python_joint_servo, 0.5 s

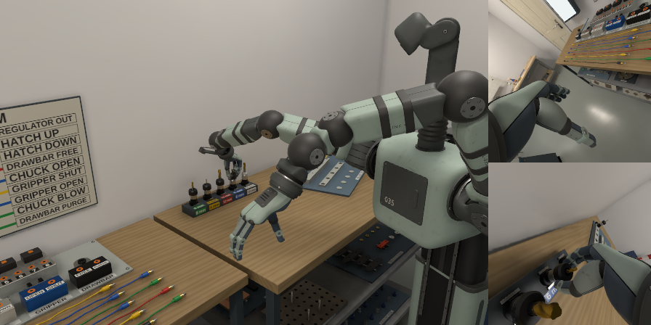R joints 113 40 -48 54 12 -60 84, 285 -741 951, -1 1 -100, -85 -52 0, 29, tips 12 18 104, 20 59 105, 5 59 105, -9 35 51. L joints 153 1 32 91 32 -25 0, 570 71 1155, 0 0 -100, -100 0 0, 81, tips 13 10 103, 18 -89 104, 3 -89 105, -11 -90 102. Torso joints 743. Base. Camera 872 690 1579, -38 -86 -35, -91 42 -3
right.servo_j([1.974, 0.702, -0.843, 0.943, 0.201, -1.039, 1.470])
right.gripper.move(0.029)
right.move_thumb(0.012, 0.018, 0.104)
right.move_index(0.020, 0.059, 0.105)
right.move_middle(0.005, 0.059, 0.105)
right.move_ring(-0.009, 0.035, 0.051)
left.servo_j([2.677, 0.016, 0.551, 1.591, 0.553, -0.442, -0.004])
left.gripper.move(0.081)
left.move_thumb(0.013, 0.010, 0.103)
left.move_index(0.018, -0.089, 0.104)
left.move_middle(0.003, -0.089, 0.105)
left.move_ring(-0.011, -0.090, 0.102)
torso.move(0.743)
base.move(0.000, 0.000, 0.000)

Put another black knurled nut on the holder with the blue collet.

right.servo_j([1.903, 0.754, -0.800, 0.790, 0.232, -1.203, 1.547])
right.gripper.move(0.034)
right.move_thumb(0.013, 0.015, 0.105)
right.move_index(0.020, 0.062, 0.105)
right.move_middle(0.005, 0.062, 0.105)
right.move_ring(-0.009, 0.035, 0.049)
left.servo_j([2.676, 0.016, 0.551, 1.591, 0.553, -0.443, -0.004])
